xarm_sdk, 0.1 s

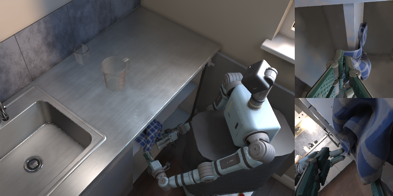R 449 -102 504, 83 52 19, 49 -54 -69, 55. L 509 -37 512, 28 -92 -26, 8 -25 97, 1. Camera 675 782 2090, -11 -61 -78, -99 13 4
right.set_servo_cartesian([449.4, -101.6, 504.0, -74.7, -44.6, -69.1])
right.set_gripper_position(390)
left.set_servo_cartesian([509.4, -36.7, 511.8, 104.9, 0.0, 17.1])
left.set_gripper_position(10)

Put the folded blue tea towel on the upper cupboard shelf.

right.set_servo_cartesian([445.4, -98.7, 511.9, -77.2, -44.2, -66.9])
right.set_gripper_position(286)
left.set_servo_cartesian([509.4, -36.7, 511.8, 104.9, 0.0, 17.2])
left.set_gripper_position(0)
